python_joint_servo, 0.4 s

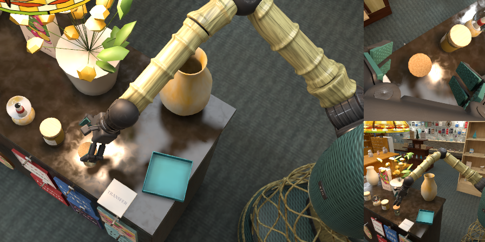R joints 132 38 38 94 93 45 57, 924 -295 162, 56 -4 -83, -9 -100 -1, 112. Torso joints 655. Camera 827 274 1541, -15 -39 -91, -98 21 7
arm.servo_j([2.312, 0.655, 0.664, 1.642, 1.631, 0.780, 0.994])
arm.gripper.move(0.112)
torso.move(0.655)

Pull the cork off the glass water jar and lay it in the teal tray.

arm.servo_j([2.312, 0.649, 0.662, 1.641, 1.642, 0.799, 0.985])
